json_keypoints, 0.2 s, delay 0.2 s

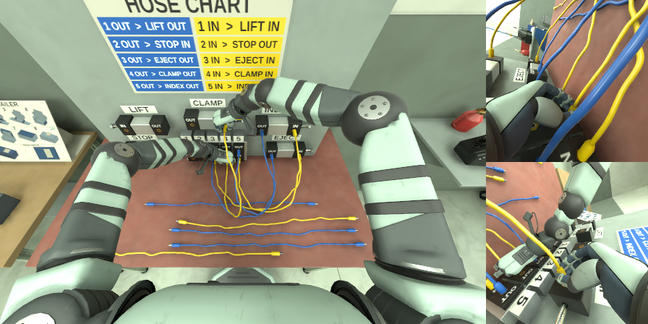R 607 69 1085, 35 -1 -94, 0 100 -1, 7, tips 12 29 103, 18 49 105, 1 48 105, -8 34 52. L 607 76 865, 36 -1 -93, 1 100 0, 6, tips 13 -30 104, 19 -49 105, 5 -49 104, -8 -34 52. Base. Head 0 54. Camera 128 1 1546, 58 0 -81, 0 -100 0
{"right": {"points": [564.8, 70.2, 1196.9, 607.1, 56.1, 1084.6, 607.1, 82.9, 1084.5], "thumb": [12.1, 29.2, 103.2], "index": [17.5, 49.0, 104.7], "middle": [0.6, 48.3, 104.6], "ring": [-8.3, 33.9, 52.3]}, "left": {"points": [564.1, 77.0, 977.5, 607.1, 89.4, 865.4, 606.8, 63.0, 865.5], "thumb": [12.6, -29.9, 103.7], "index": [19.3, -48.6, 105.3], "middle": [5.2, -49.4, 104.4], "ring": [-8.3, -33.9, 52.1]}, "base": [0.0, 0.0, 0.000], "head": [0.002, 0.947]}

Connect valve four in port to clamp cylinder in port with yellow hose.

{"right": {"points": [571.3, 65.7, 1197.7, 613.6, 55.7, 1085.5, 613.1, 75.7, 1085.3], "thumb": [17.1, 60.2, 86.2], "index": [16.5, 30.0, 95.7], "middle": [3.6, 31.3, 94.6], "ring": [-8.3, 33.9, 49.8]}, "left": {"points": [570.5, 80.7, 979.1, 613.8, 89.2, 867.1, 613.1, 69.2, 867.1], "thumb": [17.4, -64.1, 84.0], "index": [15.8, -28.5, 95.9], "middle": [4.4, -31.3, 95.3], "ring": [-8.3, -34.0, 48.8]}, "base": [-0.2, 0.0, 0.000]}
